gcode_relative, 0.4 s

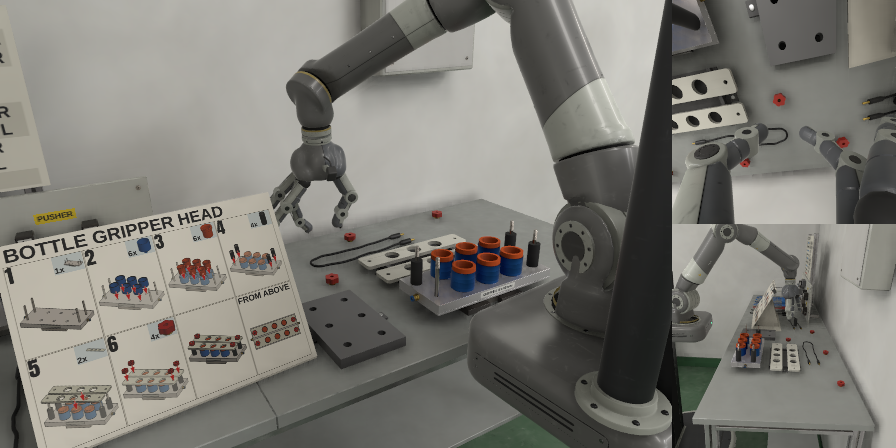R 602 133 154, 8 -5 -100, 31 95 -3, 42, tips 0 -34 176, 30 123 159, 0 31 178, -30 124 157. Base. Camera -268 625 524, 80 -48 -36, -53 -85 -4

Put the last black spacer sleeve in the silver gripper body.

G91 G1 X51.4 Y66.8 Z-12.5 A1.7 B1.3 C12.8 S41.3
